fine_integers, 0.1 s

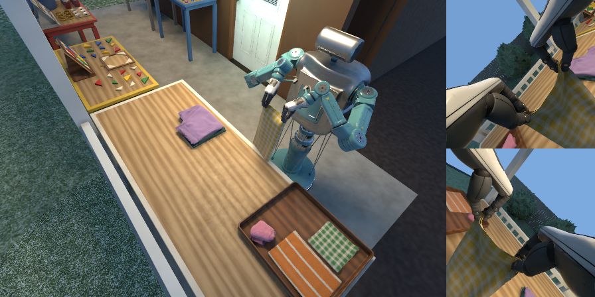R 475 -59 1167, 26 7 -96, 93 25 27, 0, tips 14 38 125, 19 51 126, 4 48 126. L 479 72 1167, 26 -7 -96, -93 26 -27, 0, tips 15 -36 125, 20 -48 125, 4 -46 125. Base. Camera 1271 560 1970, -41 -49 -77, -80 60 4
47545,-5910,116693,17946,23521,3222,0,1414,3803,12477,1877,5132,12560,424,4836,12598,47873,7226,116707,-17911,23502,-3259,0,1460,-3589,12484,1970,-4835,12491,362,-4604,12506,0,0,0

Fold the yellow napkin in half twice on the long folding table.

44293,-5884,115820,18032,23634,3030,0,1727,5691,11764,1938,3744,11967,478,4127,12222,44764,7061,115963,-18017,23640,-3034,0,1634,-5389,11877,1969,-3704,11988,445,-4123,12227,7,1,1
